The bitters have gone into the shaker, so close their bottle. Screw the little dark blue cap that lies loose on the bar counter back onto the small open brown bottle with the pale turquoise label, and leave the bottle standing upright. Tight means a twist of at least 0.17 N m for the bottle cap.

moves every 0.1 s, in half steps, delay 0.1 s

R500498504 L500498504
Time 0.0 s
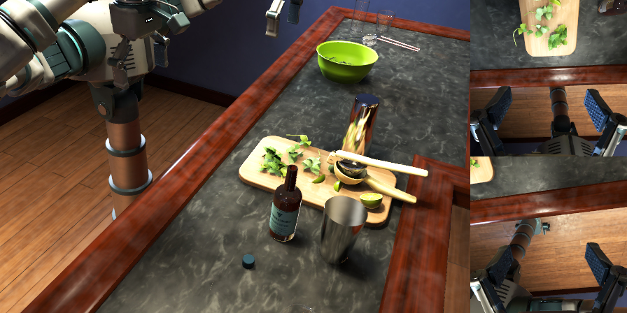C537 R459585426499600499448499414096e405566381 L528579478500600500448500415096e532556551

R509504496
R524512484500498500500e502502499
R546528470500494500500e499492503
R568542455499492498460e504488505
R578550447499492498460e520500503
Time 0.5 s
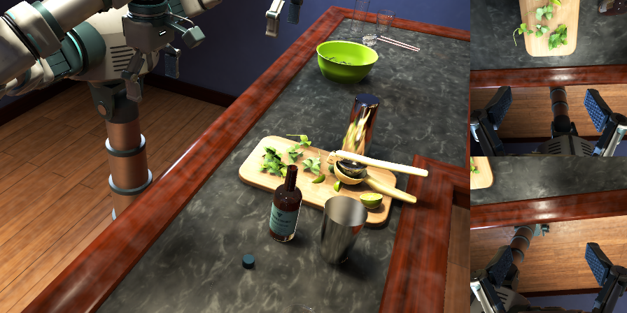C537 R469592419499600500452499412095e406565381 L528579478500600501448500415096e532556551

R579556444497492499460e534516500
R578562447497492497467e540526498
R577566449499492496500e542528499
R573568451499492496500
R570574452499492496500
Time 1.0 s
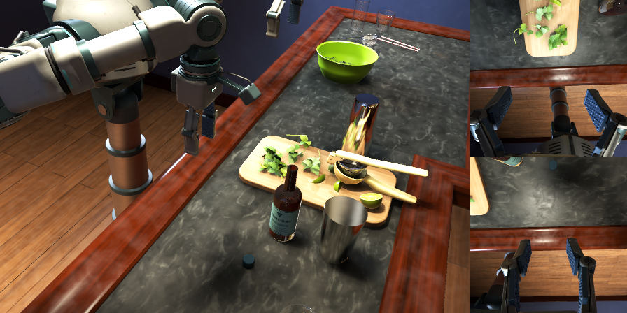C537 R488608405498600501458500409050e414570381 L528579478500600501448500415096e532556551

R567580456497492497500
R562586460497492497500
R555590464499492498500
R546596470499492498500
R536600476497492497500
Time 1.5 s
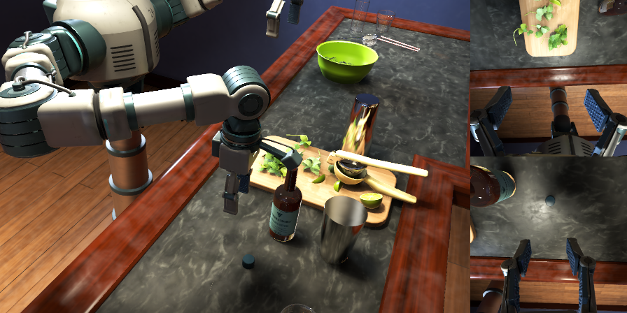C537 R506634392499600501465500406050e427583382 L528579478500600501448500415096e532556551

R524598484497494497500
R512580493499494496500e519534504
R504554499
R501528502 L497496503
R500510504
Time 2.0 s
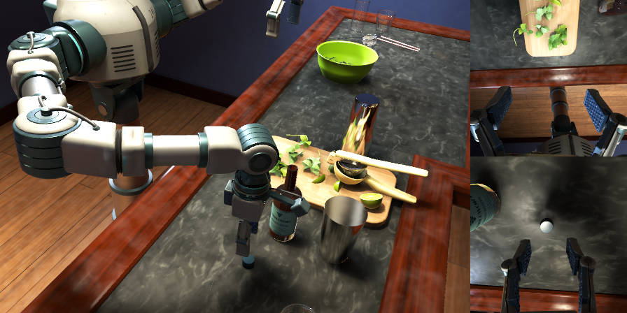C537 R510654390500600500469500405050e430591383 L528579478500600501448500415096e532556551

hold
hold
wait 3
R498494505
R498492505
hold
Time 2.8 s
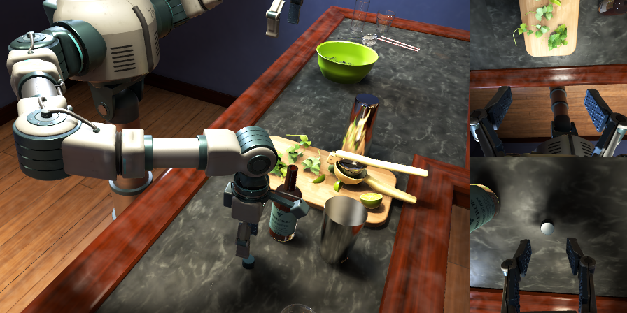C537 R510654390500600500469500405050e430591383 L528579478500600501448500415096e532556551

hold
hold
R501518504500500500490
R505540502
R507552502
R505552502498500501500
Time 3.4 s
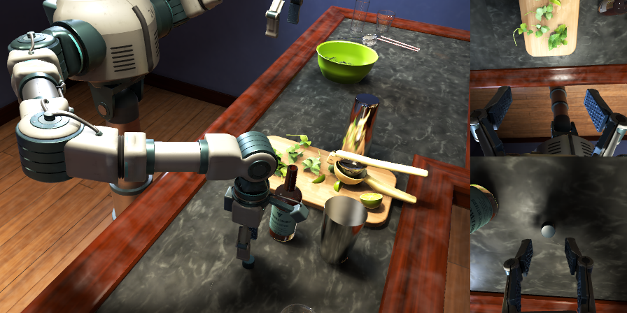C537 R511660390500600500469500405040e432595383 L528579478500600501448500415096e532556551

R501542504
R499526503500500500460
R498510501
R499500503
hold
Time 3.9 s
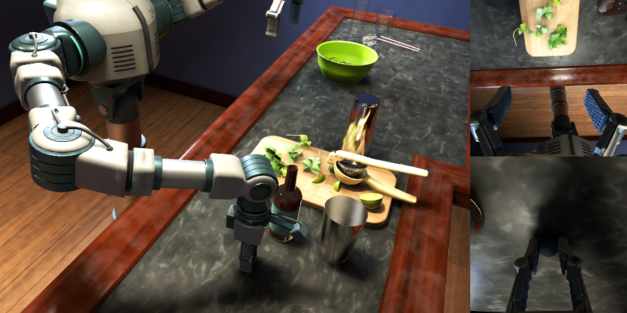C537 R511668390499600500469500405026e433598384 L528579478500600501448500415096e532556551

R499494503
R499478503
R500456504500498500500
R500426506500496500500
R501400508500494500500
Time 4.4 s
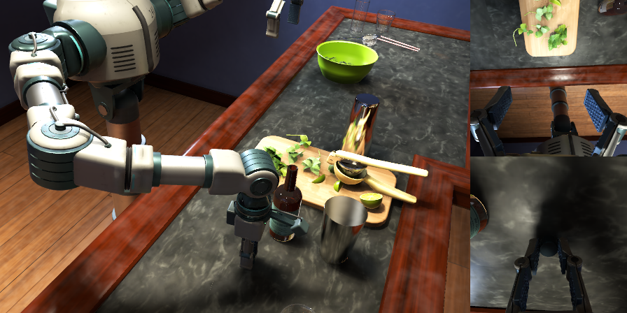C537 R512662390500600500470500404026e432594384 L528579478499600501448500415096e532556551

R507384512500492500500
R511380517499490503500e521444516
R520382525499490503500e533442524
R528386534500490500500
R537394546500488500500
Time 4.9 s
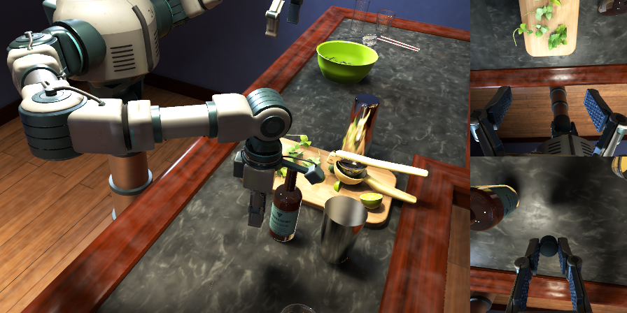C537 R515634393500600500478500403026e435582386 L528579478500600501448500415096e532556551

R546406555500488500500
R556428564498490501500
R558452570498492501500
R547476557499494498500
R531490537499496498500
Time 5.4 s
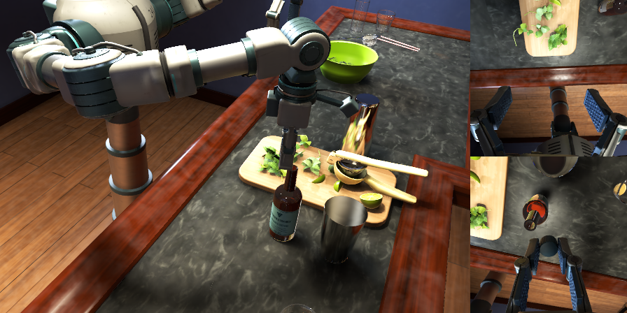C537 R530612409499600500488500401026e453572401 L528579478500600501448500415096e532556551

R513496518
hold
hold
hold
hold
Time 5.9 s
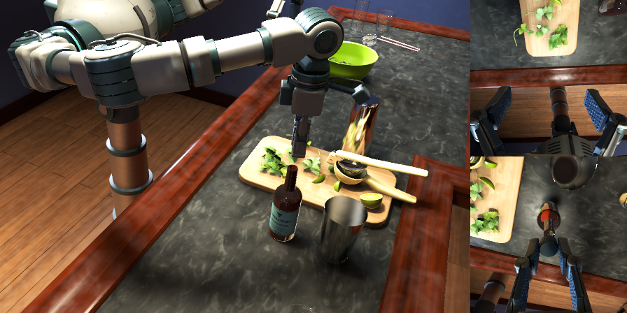C537 R533612413499600500489500401026e455572403 L528579478499600500448500415096e532556551

hold
R496498500
hold
hold
hold
R496504500500496500500
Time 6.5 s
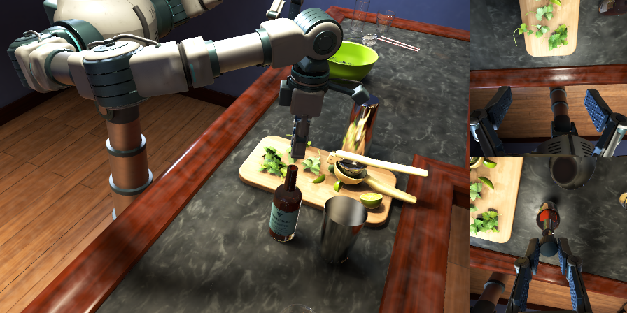C537 R533612413499600500489500401026e454572403 L528579478499600501448500415096e532556551

R494516500500488500500
R494526502500484500500
R494532502500484500500
R494532502500484500500
R496528501500484500500
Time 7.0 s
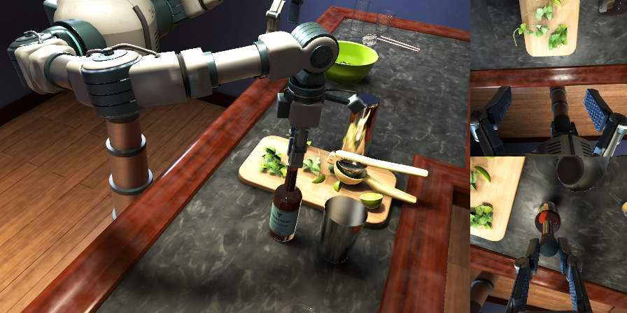C537 R532619413499600500502500400026e453576401 L528579478499600501448500415096e532556551

R498520501500488500500
R496514501
R496516501
R497512499
R499500498
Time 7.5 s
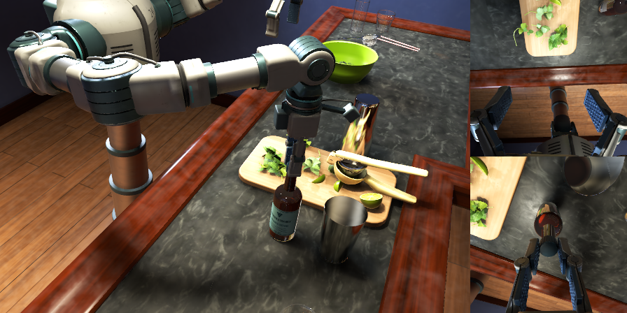C537 R532624413499600500508500400026e453578400 L528579478500600500448500415096e532556551

R496500501
R496504501
hold
hold
hold
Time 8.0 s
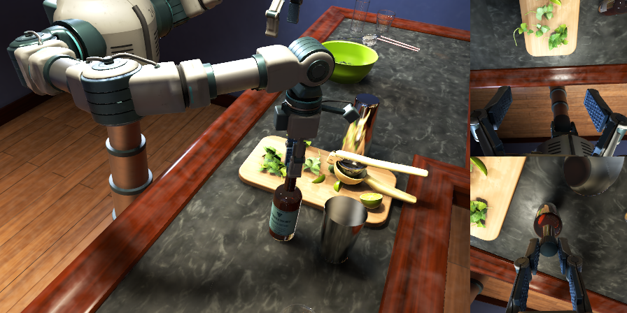C537 R532624413500600499508500400026e453578400 L528578478500600500448500415096e532556551

R498504501500514500500
R498506501502542499500
R498506501502568499500
R498506501502588499500
R498506501502598499500
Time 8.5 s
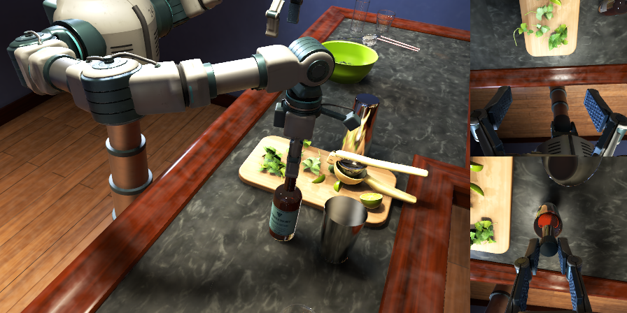C537 R532624413499600499471499404026e453578400 L528579478500600500448500415096e532556551

R500506500502600499500
R500506500501602497500
R500506500501602497500
R499506498501602497500
R499506498501602497500
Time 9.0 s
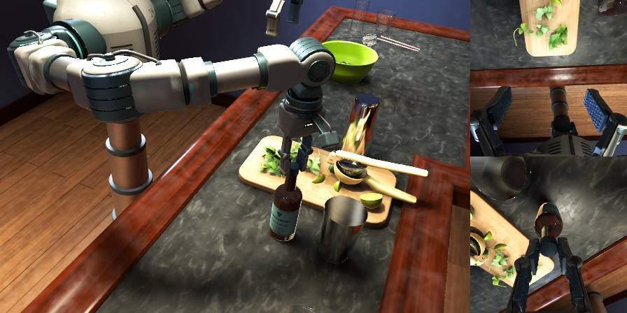C537 R532624413499600499403499477026e454577400 L528579478500600500448500415096e532556551

R499506498501602497500
R499506498501602497500
R499506498501602497500
R499504498501602497500
R499504496499602498500
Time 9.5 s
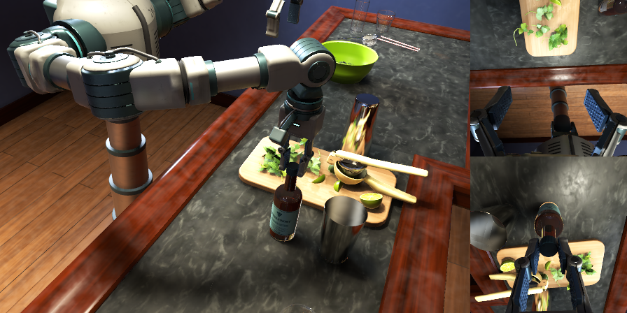C537 R532624413499600500425499566026e453576401 L528579478500600500448500415096e532556551

R499504496499602498500
R499506498499602498500
R499506496500602500500
R499506496500602500500
R497504497499602498500
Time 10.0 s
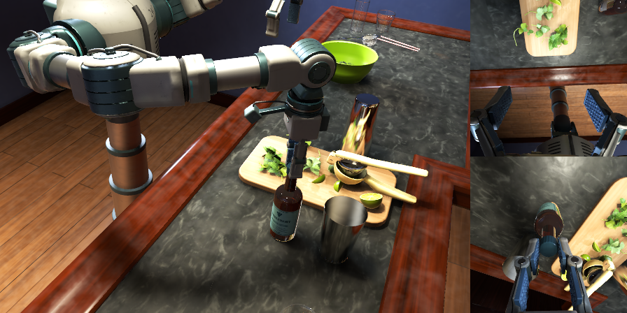C537 R532624413499600500501500600026e453575401 L528579478500600500448500415096e532556551

R497506497499600498500
R497506497500600500500
R497506497500602500500
R497504497500602500500
R497504497502602499500
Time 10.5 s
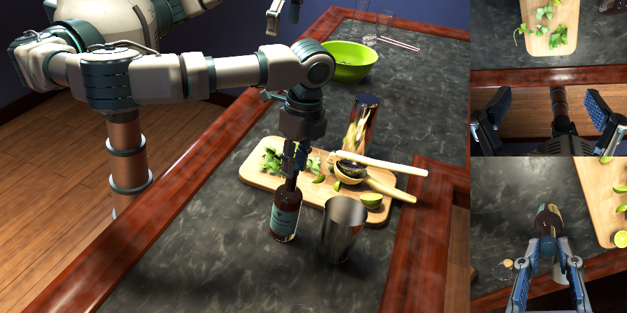C537 R532625413499600500582501557026e453573401 L528579478500600500448500415096e532556551

R497506497501602497500
R497506499499602498500
R497506499500602500500
R497506499502602499500
R497504499501602497500
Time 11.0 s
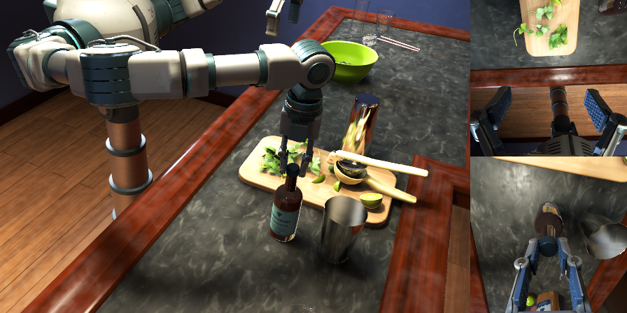C537 R532625413499600500590501457026e453571402 L528579478500600500448500415096e532556551

R495504498499578498514
R495504498499538498510
hold
R498496501
R498490501500484500500
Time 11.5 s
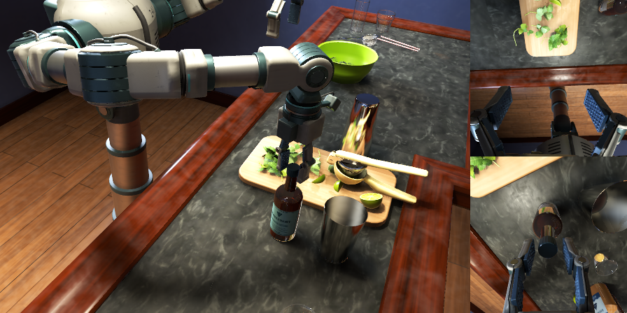C537 R532626412500600500569500428040e452571401 L528579478499600501448500415096e532556551

R497488503500454500500
R497492503498434501500
R498496501498428501500
R498496501500428500500
R498498501500428500500
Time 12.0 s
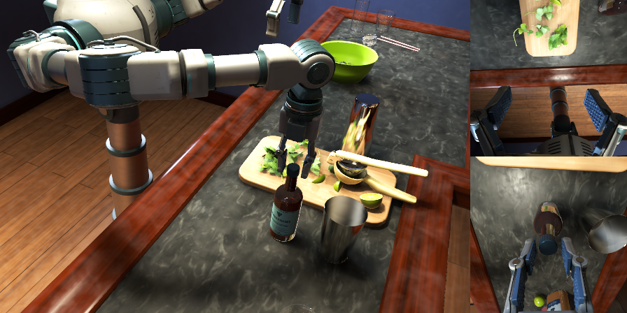C537 R532625412500600500597500477036e452572401 L528579478499600500448500415096e532556551

R496498501500444500464
R497496503500474500500
hold
hold
R496500501
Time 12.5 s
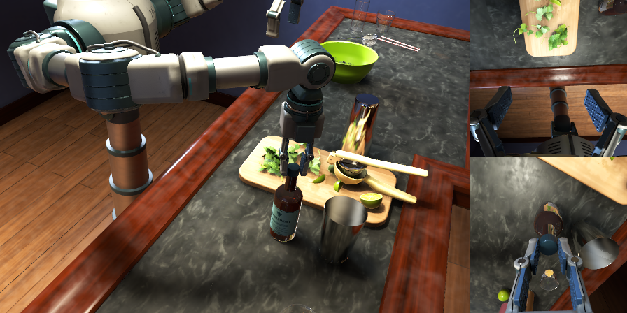C537 R532625412500600500600500502026e453573401 L528579478499600501448500415096e532556551

R496504501
R496508501
R498510501
hold
R498508501
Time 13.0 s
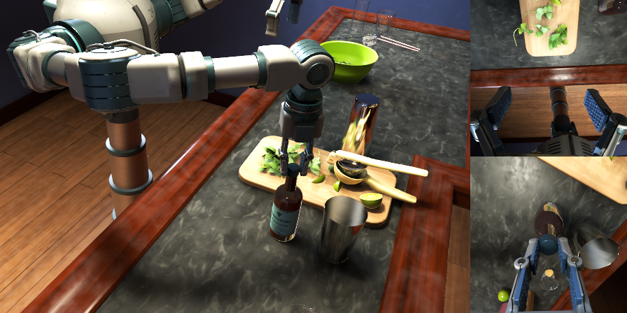C537 R532625412500600500600500502026e453573401 L528579478500600500448500415096e532556551

hold
hold
hold
R496512501500512500500
R496516501500532500500
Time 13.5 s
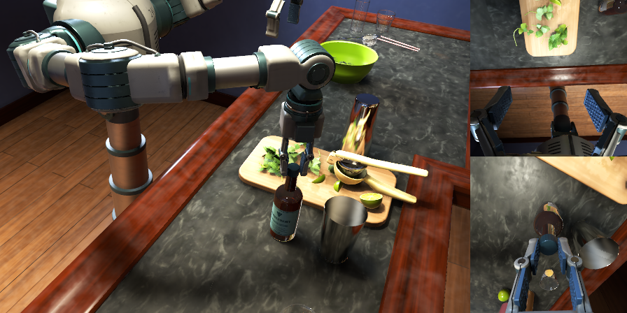C537 R532625412500600500600500499026e453573401 L528579478500600500448500415096e532556551

R496520501500546500500
R498524501500548500500
R498524501501544502500
R498526501501538502500
R498526501501534502500
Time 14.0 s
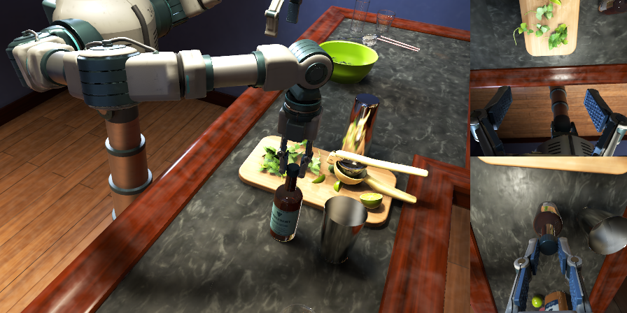C537 R532625412500600500593499463026e453572401 L527578478500600500448500415096e532556551

R498526501501532502500
R498526501501532502500
R498528501501532502500
R498528501501528502500
R500526500501520502500
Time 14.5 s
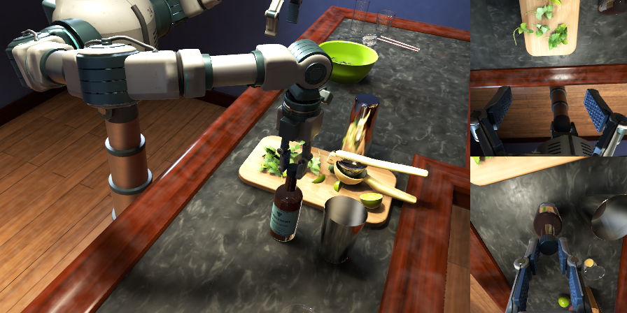C537 R532625412501600500577499436026e452572401 L528578478500600500448500415096e532556551

R500526500501514502500
R502500499500500500500
hold
R500500500500498500500
R496500501
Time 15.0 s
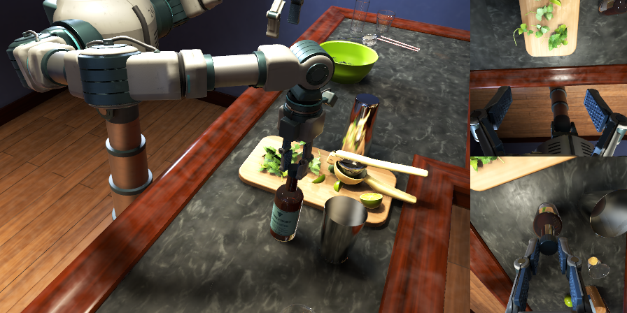C537 R532625412500600500576500435026e452571401 L528579478499600501448500415096e532556551

hold
R498500501499500498534
hold
hold
hold
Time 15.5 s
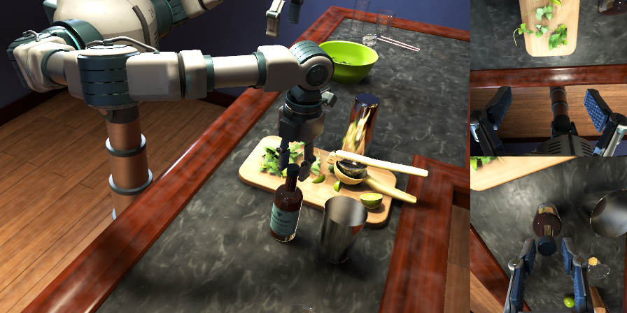C537 R532625412501600500576500435045e452572401 L528579478499600501448500415096e532556551

hold
hold
R496494501
R494480502
R493460503
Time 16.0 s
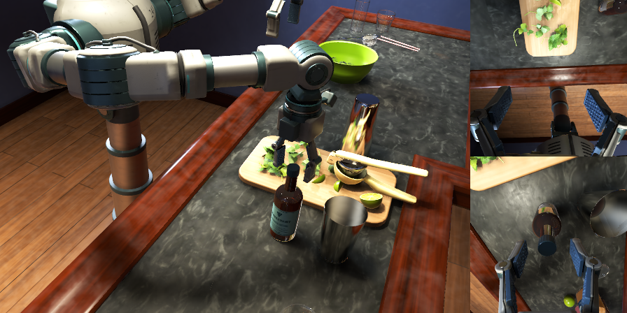C537 R532624412501600500576499435060e452571401 L528579478499600501448500415096e532556551

R479436508
R463416516
R446420522
R433438527
R438460523501500502500
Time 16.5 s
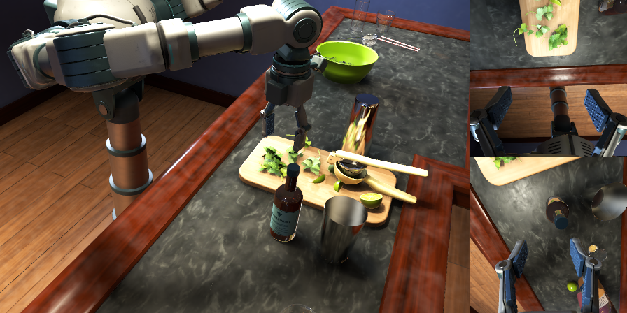C537 R524607415502600499576498435060e446563399 L528579478499600500448500415096e532556551

R454478515
R476490509
hold
hold
hold
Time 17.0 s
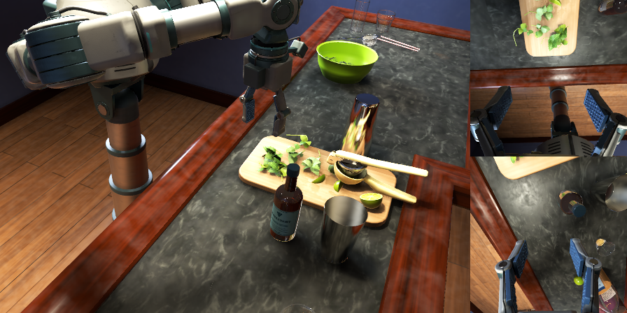C537 R516603418501600500576499435060e439560396 L528579478499600501448500415096e532556551

hold
hold
hold
hold
hold
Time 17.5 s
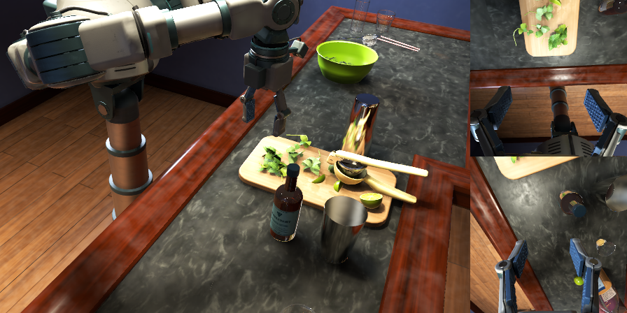C537 R516603418501600500576499435060e439560396 L528579478500600501448500415096e532556551

hold
hold
hold
hold
hold
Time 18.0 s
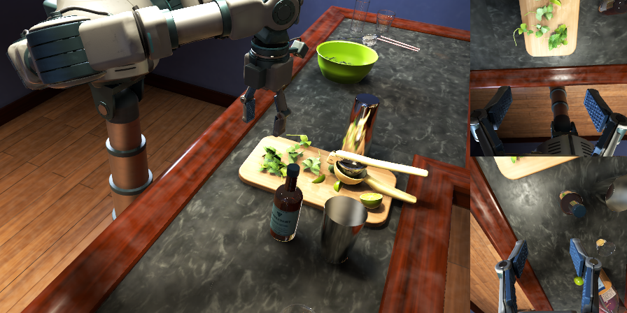C537 R516603418501600500576499435060e439560396 L528579478500600501448500415096e532556551

done
